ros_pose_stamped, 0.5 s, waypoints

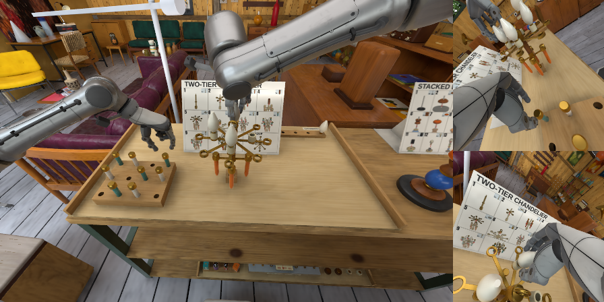R 611 -1 1063, 0 -1 -100, 95 -32 0, 38, tips 14 23 134, 26 78 135, 7 78 136, -11 45 66. L 582 245 938, 0 0 -100, -26 97 0, 21, tips 14 -25 135, 16 -78 136, 7 -47 80, -11 -44 71. Base. Camera 138 5 1334, 74 3 -67, 4 -100 0
right_pose: {position: {x: 0.6115, y: -0.0005, z: 1.0625}, orientation: {x: 0.812, y: 0.584, z: -0.004, w: 0.004}}
right_gripper: {position: 0.0383}
right_thumb: {thumb_x: 0.0141, thumb_y: 0.0233, thumb_z: 0.1340}
right_index: {index_x: 0.0256, index_y: 0.0779, index_z: 0.1354}
right_middle: {middle_x: 0.0070, middle_y: 0.0778, middle_z: 0.1355}
right_ring: {ring_x: -0.0110, ring_y: 0.0448, ring_z: 0.0660}
left_pose: {position: {x: 0.5817, y: 0.2455, z: 0.9382}, orientation: {x: -0.130, y: 0.992, z: 0.000, w: 0.001}}
left_gripper: {position: 0.0213}
left_thumb: {thumb_x: 0.0143, thumb_y: -0.0247, thumb_z: 0.1345}
left_index: {index_x: 0.0160, index_y: -0.0776, index_z: 0.1359}
left_middle: {middle_x: 0.0069, middle_y: -0.0469, middle_z: 0.0800}
left_ring: {ring_x: -0.0107, ring_y: -0.0435, ring_z: 0.0709}
base: {forward: 0.0000, left: 0.0000, turn_left: 0.000}

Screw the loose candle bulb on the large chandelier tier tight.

right_pose: {position: {x: 0.6117, y: -0.0015, z: 1.0620}, orientation: {x: 0.425, y: 0.905, z: 0.000, w: 0.001}}
right_gripper: {position: 0.0388}
right_thumb: {thumb_x: 0.0137, thumb_y: 0.0227, thumb_z: 0.1340}
right_index: {index_x: 0.0256, index_y: 0.0776, index_z: 0.1354}
right_middle: {middle_x: 0.0070, middle_y: 0.0779, middle_z: 0.1355}
right_ring: {ring_x: -0.0110, ring_y: 0.0437, ring_z: 0.0703}
left_pose: {position: {x: 0.5821, y: 0.2457, z: 0.9378}, orientation: {x: -0.130, y: 0.992, z: 0.000, w: 0.000}}
left_thumb: {thumb_x: 0.0140, thumb_y: -0.0248, thumb_z: 0.1345}
left_index: {index_x: 0.0158, index_y: -0.0771, index_z: 0.1359}
left_middle: {middle_x: 0.0067, middle_y: -0.0470, middle_z: 0.0795}
left_ring: {ring_x: -0.0107, ring_y: -0.0437, ring_z: 0.0705}
base: {forward: 0.0000, left: 0.0001, turn_left: 0.000}
